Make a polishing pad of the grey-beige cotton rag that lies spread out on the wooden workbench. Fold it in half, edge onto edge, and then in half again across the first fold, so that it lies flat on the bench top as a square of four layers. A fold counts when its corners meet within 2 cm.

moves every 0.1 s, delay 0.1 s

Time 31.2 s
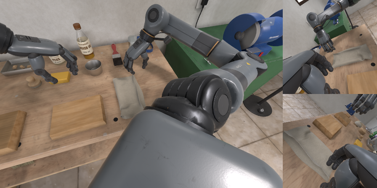C554 R497594357505600503414506449043t517517623i526576624m506577624r485576621e582564325 L439565316500600500428500430045t517484623i526423625m506423624r485423621e410508216

R499489480499474500500
R498491478499475500500
R499494476499475500500
R499497474499475500500
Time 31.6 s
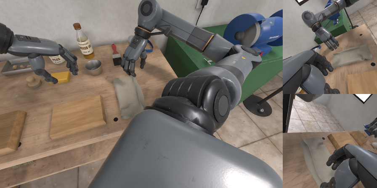C554 R497590350504600504436506423042t517517623i526576624m506576624r485576621e579562329 L439565316500600500428500430045t517484623i526423625m506423624r485423621e411508216

R498499472498475500500
R498501470498475500500
R498503467499475501500
R498504464499475501500
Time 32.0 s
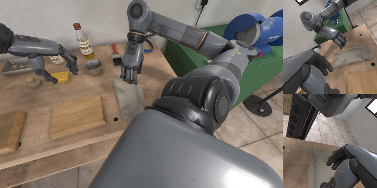C554 R496589336502600504474504404042t517517623i526576624m506576624r485576621e576559333 L439565316500600500428500430045t517484623i526423625m506423624r485423621e411508216

R498506461499475500500
R498508458498475500500
R498510457498475500500
R497511457499476500500
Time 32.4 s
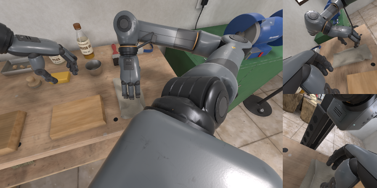C554 R495592321501600503507503400042t517517623i526576624m506576624r485576621e573557336 L439565316500600500428500430045t517484623i526423625m506423624r485423621e410508216

R498509466499482500500
R499505483499491501500
R500501496499498501500
L501500500
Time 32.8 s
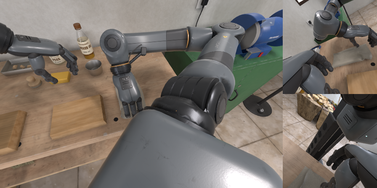C554 R494596308500600503533503406042t517517623i526576624m506576624r485576621e567551341 L439565316500600500428500430045t517484623i526423625m506423624r485423621e411508216

hold
R500506500
R501515501
R502522501
